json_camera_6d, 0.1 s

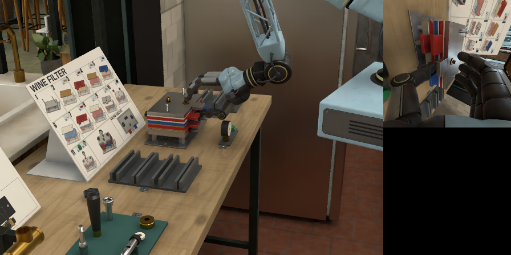R 24 -81 1642, -82 35 45, -48 -85 -21, 54, tips 0 -39 175, 30 32 178, 0 39 178, -30 33 178. Camera 684, -2 -92 -39
{"arm": {"position": [0.024, -0.081, 1.642], "rotation": [-0.308, 0.385, -0.870, -0.479, -0.853, -0.208], "gripper": 0.054, "thumb": [0.000, -0.039, 0.175], "index": [0.030, 0.032, 0.178], "middle": [0.000, 0.039, 0.178], "ring": [-0.030, 0.033, 0.178]}}

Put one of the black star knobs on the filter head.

{"arm": {"position": [0.036, -0.084, 1.638], "rotation": [-0.308, 0.383, -0.871, -0.526, -0.832, -0.180], "gripper": 0.048, "thumb": [0.000, -0.036, 0.176], "index": [0.030, 0.032, 0.178], "middle": [0.000, 0.036, 0.178], "ring": [-0.030, 0.032, 0.178]}}
